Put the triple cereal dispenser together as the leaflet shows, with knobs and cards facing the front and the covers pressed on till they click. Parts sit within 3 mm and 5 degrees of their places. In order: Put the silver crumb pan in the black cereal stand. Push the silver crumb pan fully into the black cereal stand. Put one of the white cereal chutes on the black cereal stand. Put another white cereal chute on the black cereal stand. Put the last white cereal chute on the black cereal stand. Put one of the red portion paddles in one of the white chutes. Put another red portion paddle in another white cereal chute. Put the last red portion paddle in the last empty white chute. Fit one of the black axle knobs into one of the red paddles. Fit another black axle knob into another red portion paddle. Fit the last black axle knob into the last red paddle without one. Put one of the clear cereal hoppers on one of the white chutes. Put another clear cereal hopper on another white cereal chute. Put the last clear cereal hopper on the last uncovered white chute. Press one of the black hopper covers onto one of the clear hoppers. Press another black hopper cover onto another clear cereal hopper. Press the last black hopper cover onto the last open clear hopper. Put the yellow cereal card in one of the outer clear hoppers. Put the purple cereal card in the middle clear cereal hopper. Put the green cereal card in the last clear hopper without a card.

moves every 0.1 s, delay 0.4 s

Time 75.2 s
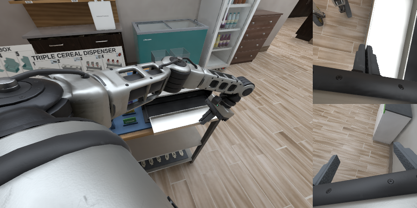C546 R632513232580553528551464422110e604516154 L554615331451586488476500597003e513546324 E545546

L497502511501500501500
L498504507
L499505504
L500504502
L500503500
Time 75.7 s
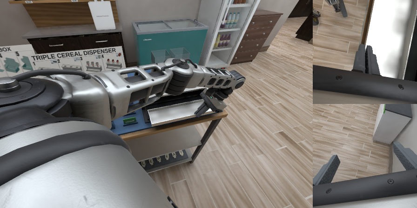C546 R632513232580553528551464422110e604516154 L551615343450586488475499597003e515547322 E545546

L500502499
hold
hold
hold
L499500500499500501517
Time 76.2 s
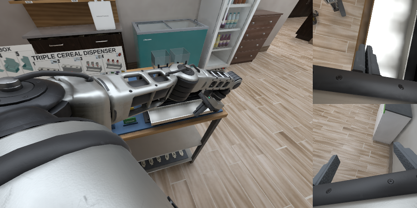C546 R632513232580553528551464422110e604516154 L551618345450586489475498597003e517549319 E545546

hold
hold
hold
L499500500501500500500
L498500500503500498500
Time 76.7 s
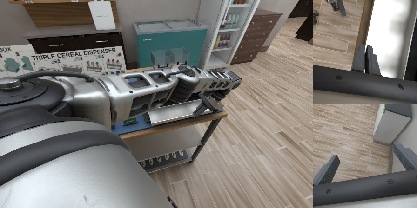C546 R632513232580553528551464422110e604516154 L551618345450586489475499597004e518549318 E545546

L497500500506501497500
L494500499509502496500
L493499499512503494500
L492499499514504492500e472484524
L491499497515504492500
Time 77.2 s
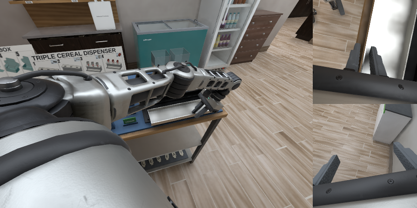C546 R632513232580553528551464422110e604516154 L550618345451587492476496597020e515548321 E545546

L491498497515504492500
L492498498515504492500
L492498498516504492500
L491498498516504493500
L491498499515504493500
